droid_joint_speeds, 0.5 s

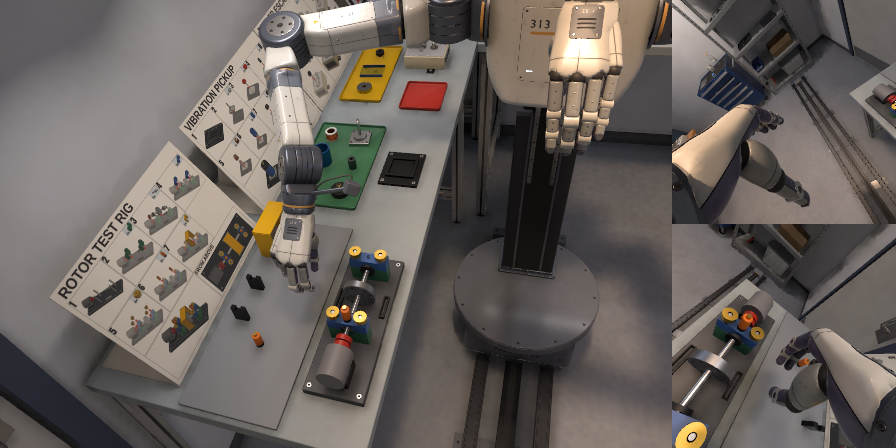R joints 87 75 -101 101 65 -45 38, 567 -411 118, -1 0 -100, 100 0 -1, 32, tips 15 23 125, 24 70 125, 6 71 125, -10 41 66, -22 39 60. L joints 108 12 -60 92 70 -115 70, 508 -7 487, 0 0 -100, -100 0 0, 96, tips 15 12 123, 21 -106 124, 4 -106 125, -13 -107 122, -28 -104 102. Torso joints 747. Base. Camera 1126 -37 948, -61 -32 -73, -30 94 -16

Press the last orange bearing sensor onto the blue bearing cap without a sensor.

[-0.06, -0.40, -0.12, -1.03, 0.79, 0.33, -0.89, 0.67, 0.000, 0.000, 0.000, 0.000, 0.000, 0.000, 0.000, 0.000, 0.000, 0.000, 0.000, 0.000, 0.000, 0.000, 0.000, 0.02, -0.01, 0.01, -0.02, 0.01, -0.01, -0.01, 0.00, 0.000, 0.000, 0.000, 0.000, 0.000, 0.000, 0.000, 0.000, 0.000, 0.000, 0.000, 0.000, 0.000, 0.000, 0.000, -0.010, 0.000, 0.000, 0.000]
